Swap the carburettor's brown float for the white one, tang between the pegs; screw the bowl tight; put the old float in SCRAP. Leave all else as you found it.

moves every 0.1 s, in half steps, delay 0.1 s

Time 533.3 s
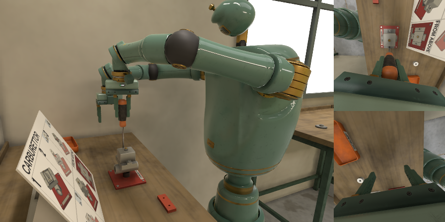C513 R437575498498600500590501544080e482520555 L462554445500600498406499465029e511494393

L502506500502386502500e508462512
L502506502500386502500
L500506502500386500500e504482512
R500500500 L500506500500388500500e502496502
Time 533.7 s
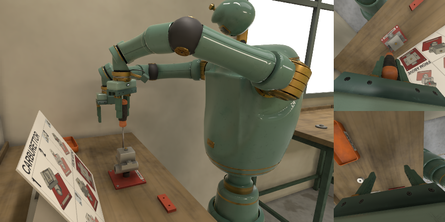C513 R437575498498600500590501544080e482520555 L463554445500600499465499406029e513486396

L500506500500388502500e500504496
L502506500500394502500e498504498
L500506500500434500500
L500506500500476500500
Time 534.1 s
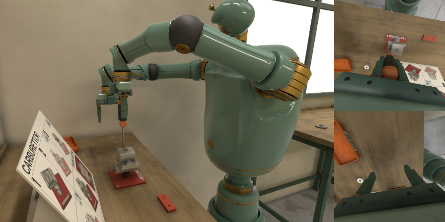C513 R437575497498600500590501544080e482520555 L463554446501600499545499411029e513485396

hold
hold
L500496498
L500488500500500500500
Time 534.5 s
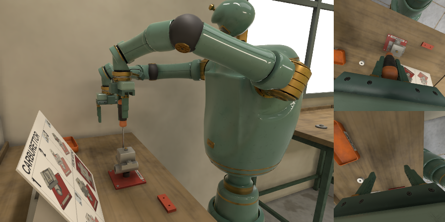C513 R437575498498600500590501544080e482520555 L463554446501600499554499416029e513485397

L502482500500514500500
L502482502500534500500
L502478500500562500500
L502472500500588500500
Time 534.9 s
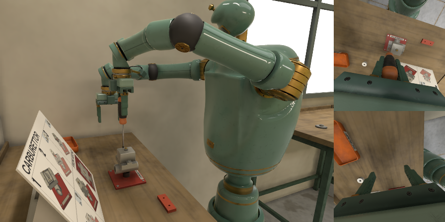C513 R436575498499600500590501544080e482520555 L463551446501600499543499410029e513485396

L500466500500602500500
L502464500500608500500
L504468496500610500500
L506474490500610500500
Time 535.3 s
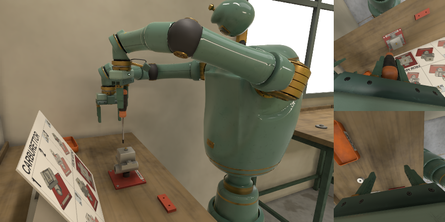C513 R436575497499600500590501544080e482520555 L463544446500600499469499405029e512489393

L509484484498610500500
L513492476498610500500
L515496471500610498500
L517498469500610498500
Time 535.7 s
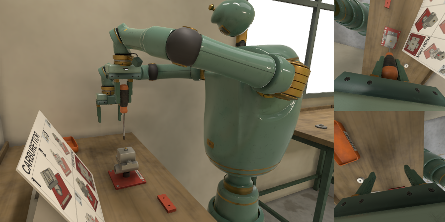C513 R436575498499600500590501544080e482520555 L464540442499600499408499461029e511495388

L517500469500610500500
L517500469500610500500
L517500467498610500500
L515500469498610500500
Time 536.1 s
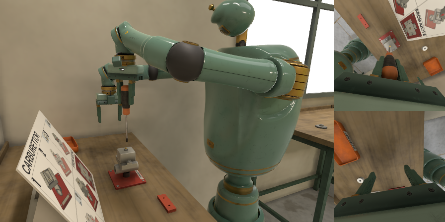C513 R436575497499600500590501544080e482520555 L467540435499600500410499543029e512503381

L513504476500610498500e505524482
L509510482500610498500e507512482
L506518490500610500500e506516486
L504524496500610500500e502520494
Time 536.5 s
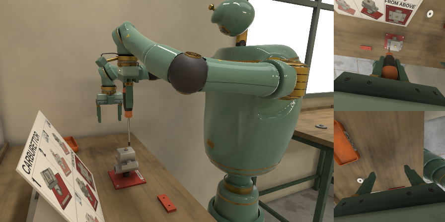C513 R436575497499600500590501544080e482520555 L469542429499600500484500599029e514510376

L502524500500610500500e502522496
L502524500500608500500e500526500
L502524500500606500500e500528500
L502522500500598500500e500522500
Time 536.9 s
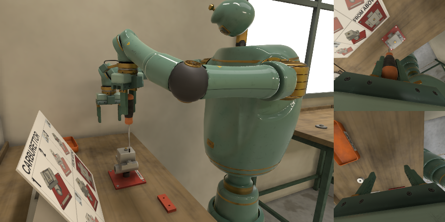C513 R436575498499600500590501544080e482520555 L470547430500600501555500584029e514514376

L500518500500572500500e500520502
L500510500500546500500e500516502
L502504500500522500500
L502500500500506500500
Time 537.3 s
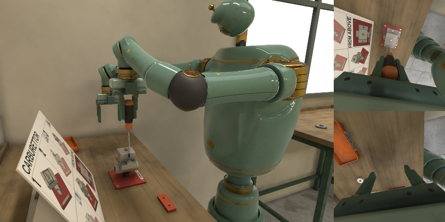C513 R436575497499600500590501544080e482520555 L470551430500600501591499541029e514519376

hold
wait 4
L502496500
hold
hold
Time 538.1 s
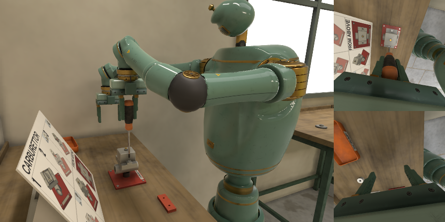C513 R436575497499600500590501544080e482520555 L470551430500600501592499539029e514519376

hold
L502504502
L502510502
L500512502
L500510502
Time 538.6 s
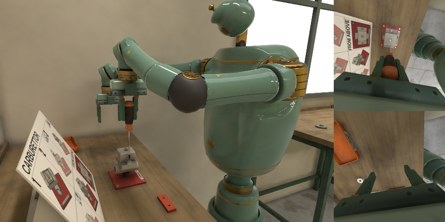C513 R436575497499600500590501544080e482520555 L470552430500600500592499539029e514520376

L502508500
L502508500
L502508500
L502508500
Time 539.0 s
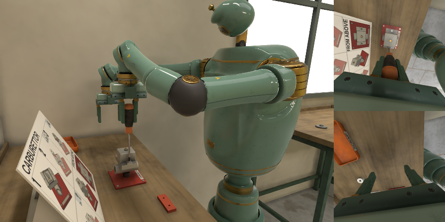C513 R436575497499600500590501544080e482520555 L470555430500600501592500539029e514522376

L502508500
hold
hold
L502506500502452500500
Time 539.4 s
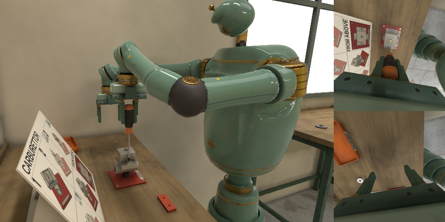C513 R437575498498600500590501544080e482520555 L470555430500600500592500539029e514522376

L500506500502402500500
L500506500500386498500
L500506500500384498500
L500506500500382498500
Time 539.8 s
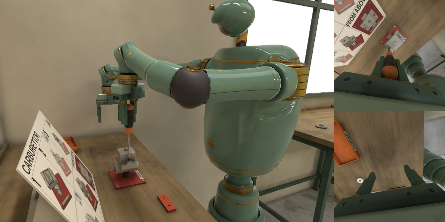C513 R437575497498600500590501544080e482520555 L469555430498600501546500589029e514516374

L502506500500382498500
L502506500502384498500e504472496
L502506500502384498500
L502506500502384498500
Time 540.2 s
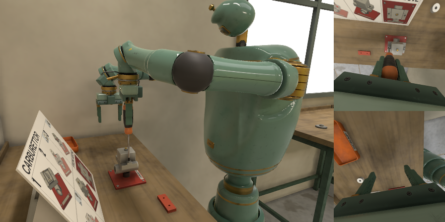C513 R437575497498600500590501544080e481520555 L469555428498600499450500587029e515505373

L502506502502384498500
L502506502502384498500
L502506502502384500500
L504506500502382500500
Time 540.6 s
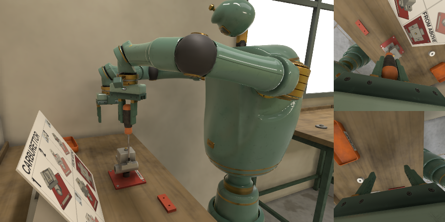C513 R437575497498600500590501544080e481520555 L469555428499600499404499527029e516499374

L504506500502382500500
L502506500502384500500
L502506502500384498500
L502506502500384498500
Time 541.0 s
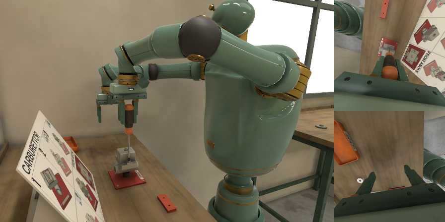C513 R437575497498600500590501544080e482520555 L470555428499600499418499442029e518490375

L504506502502384500500e511454520
L504506500502382500500
L502506500500382500500e505476516
L502506502500384498500e500494508
